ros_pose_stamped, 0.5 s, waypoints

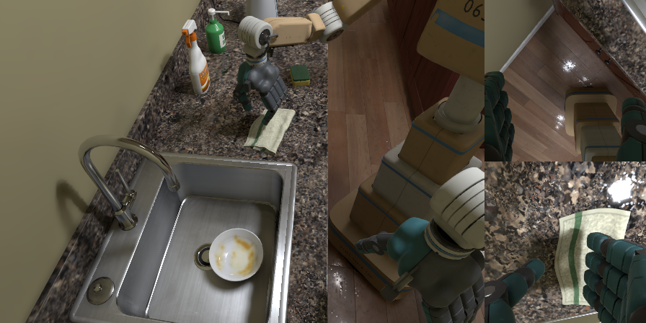R 498 -411 940, 0 0 -100, -48 88 0, 57, tips 0 -43 181, 43 40 184, 14 40 184, -14 40 184, -43 40 184. L 653 241 1037, 0 0 -100, 0 -100 0, 156, tips 0 97 180, 43 -93 183, 14 -93 183, -14 -93 183, -43 -93 183. Camera 974 258 1650, -32 -56 -77, -81 58 -8
right_pose: {position: {x: 0.4981, y: -0.4111, z: 0.9400}, orientation: {x: 0.250, y: -0.968, z: 0.000, w: 0.002}}
right_gripper: {position: 0.0571}
right_thumb: {thumb_x: 0.0000, thumb_y: -0.0433, thumb_z: 0.1806}
right_index: {index_x: 0.0427, index_y: 0.0396, index_z: 0.1838}
right_middle: {middle_x: 0.0142, middle_y: 0.0396, middle_z: 0.1838}
right_ring: {ring_x: -0.0142, ring_y: 0.0396, ring_z: 0.1838}
right_little: {little_x: -0.0427, little_y: 0.0396, little_z: 0.1838}
left_pose: {position: {x: 0.6526, y: 0.2414, z: 1.0370}, orientation: {x: -1.000, y: 0.000, z: 0.001, w: 0.001}}
left_gripper: {position: 0.1564}
left_thumb: {thumb_x: 0.0000, thumb_y: 0.0966, thumb_z: 0.1802}
left_index: {index_x: 0.0427, index_y: -0.0934, index_z: 0.1834}
left_middle: {middle_x: 0.0142, middle_y: -0.0934, middle_z: 0.1834}
left_ring: {ring_x: -0.0142, ring_y: -0.0934, ring_z: 0.1834}
left_little: {little_x: -0.0427, little_y: -0.0934, little_z: 0.1834}

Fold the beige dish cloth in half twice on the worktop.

right_pose: {position: {x: 0.5340, y: -0.4324, z: 0.9186}, orientation: {x: 0.265, y: -0.964, z: 0.004, w: -0.001}}
right_gripper: {position: 0.0387}
right_thumb: {thumb_x: 0.0000, thumb_y: -0.0339, thumb_z: 0.1797}
right_index: {index_x: 0.0427, index_y: 0.0303, index_z: 0.1837}
right_middle: {middle_x: 0.0142, middle_y: 0.0303, middle_z: 0.1837}
right_ring: {ring_x: -0.0142, ring_y: 0.0303, ring_z: 0.1837}
right_little: {little_x: -0.0427, little_y: 0.0303, little_z: 0.1837}
left_pose: {position: {x: 0.6525, y: 0.2415, z: 1.0368}, orientation: {x: -1.000, y: 0.000, z: 0.000, w: 0.000}}
